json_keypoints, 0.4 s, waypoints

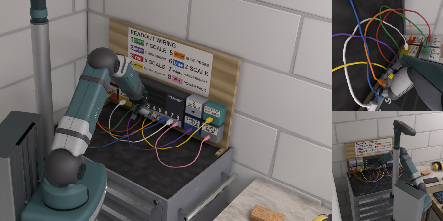R 214 663 78, 65 33 -68, -65 70 -29, 15, tips 15 17 124, 23 54 124, 5 40 64. Base. Camera 471 -1155 1118, -10 87 -48, 99 15 6
{"arm": {"points": [135.7, 624.0, 160.0, 225.5, 651.2, 83.2, 202.7, 675.6, 73.1], "thumb": [14.7, 17.3, 124.3], "index": [22.6, 54.3, 123.6], "middle": [5.1, 39.9, 63.8]}, "base": [0.0, 0.0, 0.000]}

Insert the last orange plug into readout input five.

{"arm": {"points": [131.0, 617.4, 160.5, 219.3, 646.6, 82.9, 197.9, 671.4, 75.1], "thumb": [14.7, 19.3, 124.3], "index": [21.6, 55.0, 124.6], "middle": [5.0, 39.5, 64.4]}}
